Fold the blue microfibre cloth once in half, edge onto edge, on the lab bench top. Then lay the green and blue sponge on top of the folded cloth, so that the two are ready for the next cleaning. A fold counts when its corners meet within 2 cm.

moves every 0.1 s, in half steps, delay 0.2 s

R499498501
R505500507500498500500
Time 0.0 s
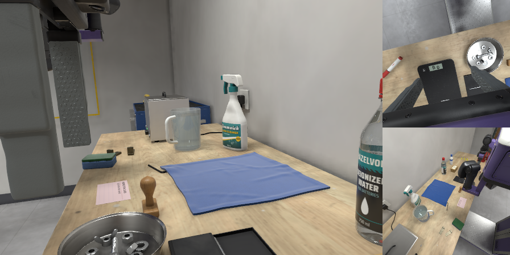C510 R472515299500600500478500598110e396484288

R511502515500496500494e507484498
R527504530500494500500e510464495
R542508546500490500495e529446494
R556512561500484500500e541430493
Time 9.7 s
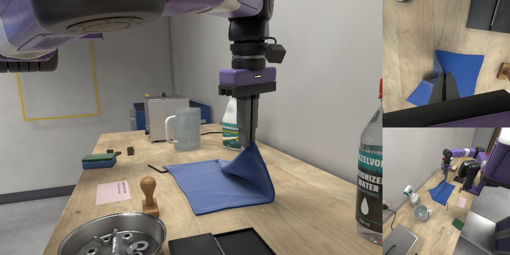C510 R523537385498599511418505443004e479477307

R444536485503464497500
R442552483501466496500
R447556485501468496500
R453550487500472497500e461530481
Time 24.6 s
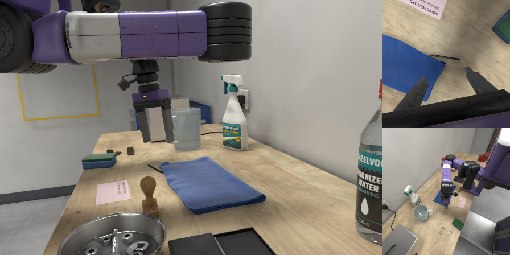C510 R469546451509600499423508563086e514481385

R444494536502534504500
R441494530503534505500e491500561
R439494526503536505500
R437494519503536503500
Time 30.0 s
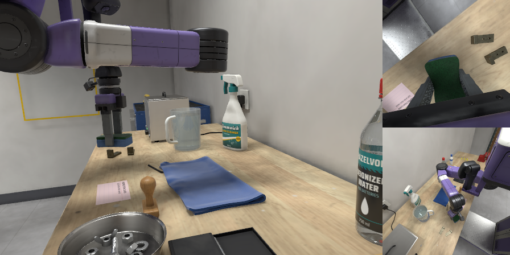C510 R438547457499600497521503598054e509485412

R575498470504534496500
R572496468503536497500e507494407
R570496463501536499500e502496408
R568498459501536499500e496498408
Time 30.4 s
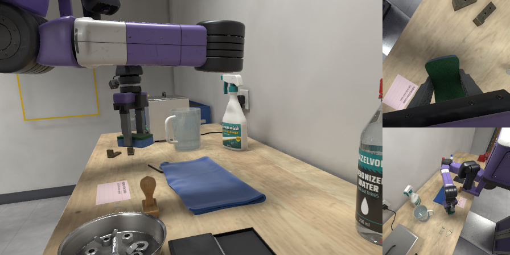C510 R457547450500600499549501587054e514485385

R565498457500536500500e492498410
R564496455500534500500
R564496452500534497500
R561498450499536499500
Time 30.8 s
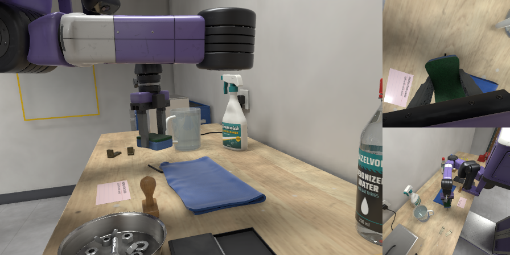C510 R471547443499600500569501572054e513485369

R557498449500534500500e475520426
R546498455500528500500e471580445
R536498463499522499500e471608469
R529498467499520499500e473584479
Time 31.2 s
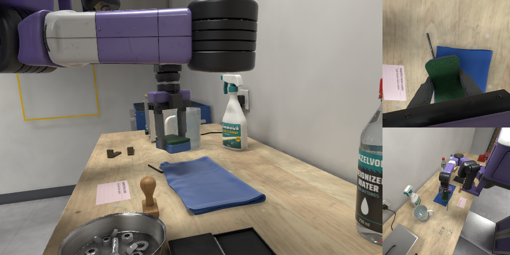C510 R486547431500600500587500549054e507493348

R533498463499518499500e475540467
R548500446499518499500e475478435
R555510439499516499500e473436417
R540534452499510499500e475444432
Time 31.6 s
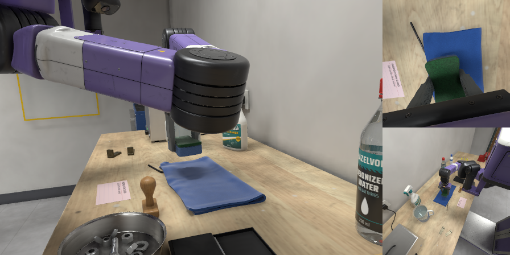C510 R493547424499600500593501537054e502505343

R521552473e481482464
R508550488501502499500e485514484
R500538497e490522494
R499528501
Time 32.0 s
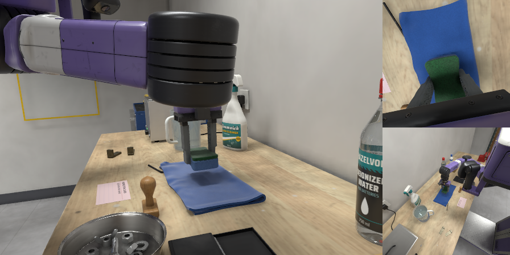C510 R502556413500600499596501529054e496497329

R499518501
R500508500
hold
hold
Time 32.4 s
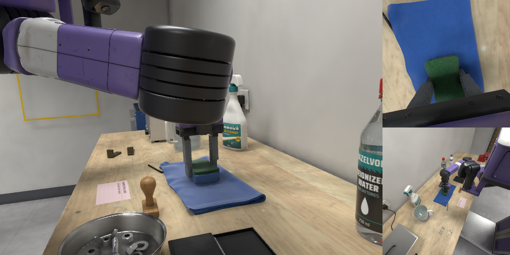C510 R502561413500600500596500529054e496499329

hold
hold
hold
R499498501
hold
hold
R499498501500500500522
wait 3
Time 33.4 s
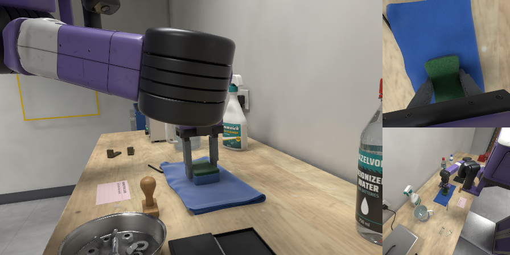C510 R502562414500600500596500529054e496500329

R499496499
R499490499
R500482500
R500464500
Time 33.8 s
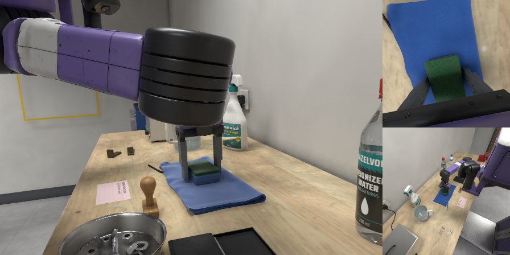C510 R502561413500600500596500529076e496500329

R497442500
R497424500e511452502
R499414501e513416501
R500416500e508402500
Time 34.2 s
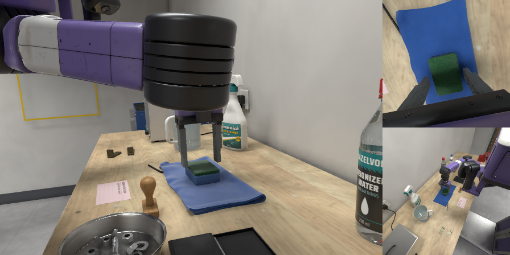C510 R502549413500600500596500529076e497493329

R500426500
R499444499e497438497
R497464500e496442499
R499480501e497464500
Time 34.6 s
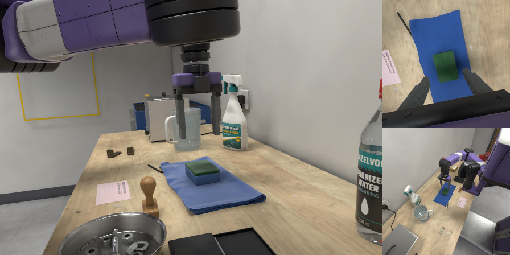C510 R502534413500600500596500529076e498475329

hold
hold
hold
hold
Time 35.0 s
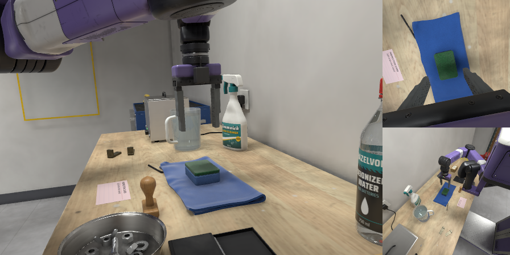C510 R502532414500600500596500529076e498470329

hold
hold
hold
hold
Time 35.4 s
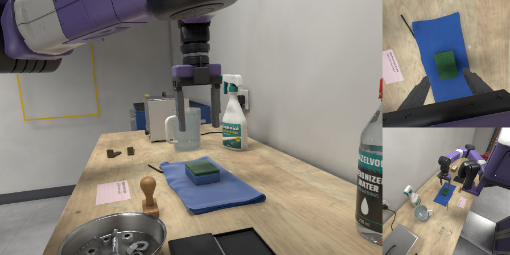C510 R502532414500600500596500529076e498470329

hold
hold
hold
hold
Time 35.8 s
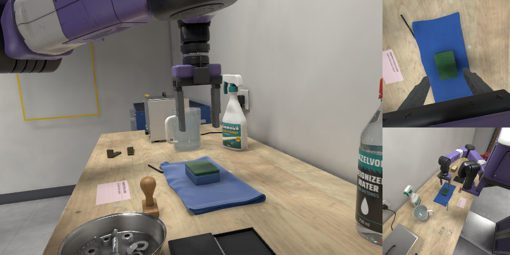C510 R502532414500600500596500529076e498470329

done
